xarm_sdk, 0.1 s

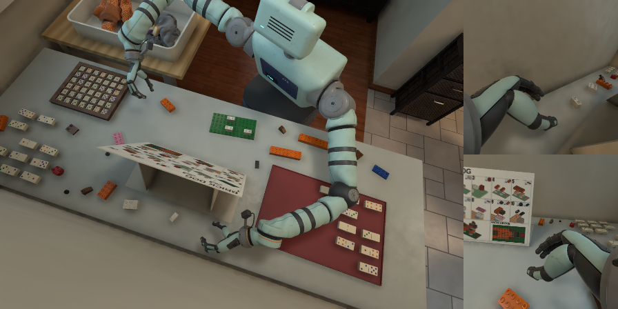R 571 -316 862, -10 63 -77, 99 16 0, 29, tips 13 19 104, 18 60 105, 4 60 105. L 742 224 809, 14 -80 -59, -98 -17 1, 46, tips 13 -10 104, 17 -68 105, 4 -68 106. Base. Camera 764 280 1597, -31 -24 -92, -71 70 6
right.set_servo_cartesian([570.7, -316.2, 862.1, 179.9, -39.8, 99.1])
right.set_gripper_position(301)
right.move_thumb(12.8, 18.7, 104.3)
right.move_index(17.7, 59.7, 105.4)
right.move_middle(3.6, 59.9, 105.1)
left.set_servo_cartesian([742.0, 224.4, 808.8, 179.4, -54.1, -79.5])
left.set_gripper_position(485)
left.move_thumb(12.9, -9.8, 104.5)
left.move_index(17.4, -68.4, 105.2)
left.move_middle(3.8, -68.3, 105.6)
base.move(0.0, 0.0, 0.0)

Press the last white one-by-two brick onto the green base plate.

right.set_servo_cartesian([570.8, -316.3, 862.1, 179.9, -39.8, 99.1])
right.set_gripper_position(304)
right.move_thumb(12.9, 17.9, 104.2)
right.move_index(17.6, 60.4, 105.4)
right.move_middle(3.5, 60.3, 105.1)
left.set_servo_cartesian([753.0, 201.4, 804.0, 179.3, -54.1, -80.4])
left.set_gripper_position(481)
left.move_thumb(13.2, -10.0, 104.4)
left.move_index(17.4, -68.6, 105.2)
base.move(0.0, 0.2, 0.0)
